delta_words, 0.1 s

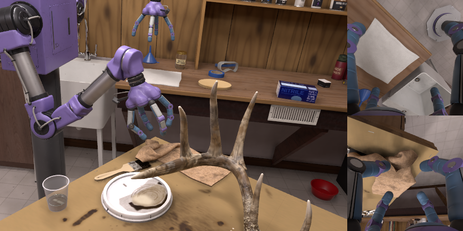R -20 503 997, 42 90 -9, 79 -31 54, 88, tips 0 -54 179, 53 0 179, 0 54 179, -54 0 179. L -87 286 1712, 0 100 0, -10 0 -100, 195, tips 0 110 179, 110 0 179, 0 -110 179, -110 0 179. Camera 583, 4 41 91, 100 -9 0

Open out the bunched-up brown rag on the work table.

R right 10 down 18 cw 3 open 1t500500500i500500500m500500500r500500500 L right 0 tipaway 0
